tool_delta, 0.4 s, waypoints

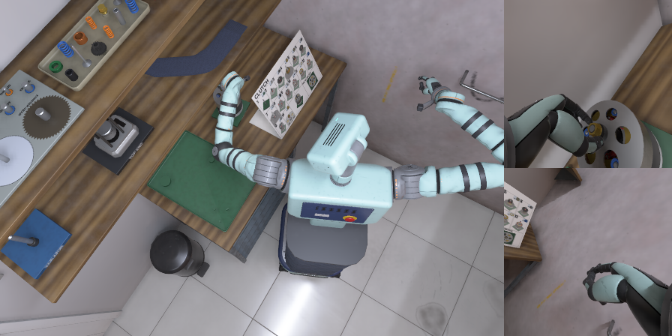R 564 1188 735, 1 97 26, 3 -26 97, 0, tips 28 65 80, 24 92 102, 4 34 54. L -237 1365 895, 1 100 1, 73 0 -69, 14, tips 13 -21 104, 13 -58 105, 5 -37 62. Base. Camera 2351, -8 93 35, 100 8 0

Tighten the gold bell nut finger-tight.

R499501501t500500500i500500500m500500500 L501500500501498459495t499497500i500504500m500500499 B500500500
